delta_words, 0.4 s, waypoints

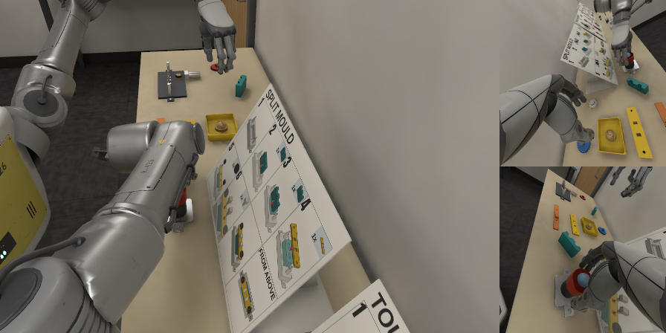R -144 552 538, 0 100 0, 33 0 94, 65, tips 12 10 134, 26 91 135, 7 91 136, -11 44 71. L -73 401 863, 0 100 0, -58 0 82, 58, tips 13 -14 134, 25 -88 135, 7 -88 135, -11 -44 71. Camera 625, 3 66 75, 100 -4 0

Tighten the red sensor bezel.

R right 0 tipaway 0 close 13t501506500i500492500m500492500r500500500 L right 0 open 1t500500500i500500500m500500500r500500500
